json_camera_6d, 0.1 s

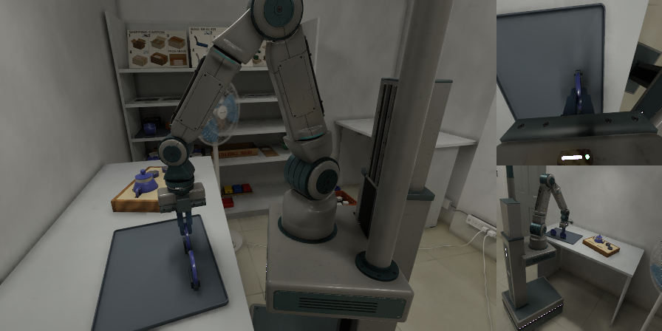R -166 169 673, 1 93 37, 94 -13 31, 7. Base. Camera 1244, -1 -93 -36
{"arm": {"position": [-0.166, 0.169, 0.673], "rotation": [-0.337, -0.342, 0.877, 0.942, -0.131, 0.310], "gripper": 0.007}, "base": [0.000, 0.000, 0.000]}

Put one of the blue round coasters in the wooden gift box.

{"arm": {"position": [-0.168, 0.146, 0.667], "rotation": [-0.337, -0.342, 0.877, 0.941, -0.131, 0.311], "gripper": 0.000}, "base": [0.000, 0.000, 0.000]}
